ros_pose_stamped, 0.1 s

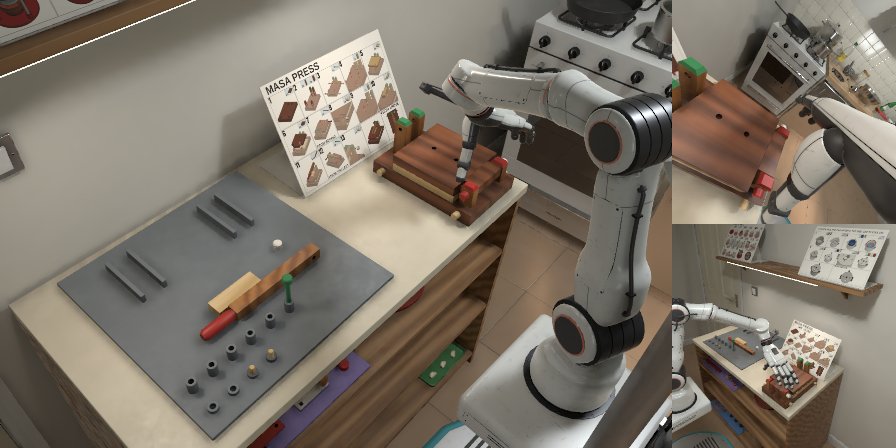R 511 -292 146, -6 3 -100, 3 -100 -3, 136, tips 11 -25 171, 38 203 138, 6 195 161, -23 183 153, -50 160 131. Base. Camera -72 761 1070, 51 -50 -71, -70 -72 1
pose: {position: {x: 0.5105, y: -0.2915, z: 0.1465}, orientation: {x: -0.999, y: -0.014, z: 0.029, w: 0.014}}
gripper: {position: 0.1363}
thumb: {thumb_x: 0.0110, thumb_y: -0.0249, thumb_z: 0.1707}
index: {index_x: 0.0381, index_y: 0.2033, index_z: 0.1380}
middle: {middle_x: 0.0060, middle_y: 0.1950, middle_z: 0.1607}
ring: {ring_x: -0.0228, ring_y: 0.1832, ring_z: 0.1525}
little: {little_x: -0.0495, little_y: 0.1600, little_z: 0.1311}
base: {forward: 0.0000, left: 0.0000, turn_left: 0.000}

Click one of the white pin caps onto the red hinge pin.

pose: {position: {x: 0.5107, y: -0.2894, z: 0.1338}, orientation: {x: -0.999, y: -0.023, z: 0.026, w: 0.017}}
thumb: {thumb_x: 0.0111, thumb_y: -0.0247, thumb_z: 0.1707}
index: {index_x: 0.0382, index_y: 0.2035, index_z: 0.1377}
middle: {middle_x: 0.0060, middle_y: 0.1990, middle_z: 0.1587}
ring: {ring_x: -0.0238, ring_y: 0.1872, ring_z: 0.1505}
little: {little_x: -0.0505, little_y: 0.1630, little_z: 0.1301}
base: {forward: 0.0000, left: -0.0001, turn_left: 0.000}
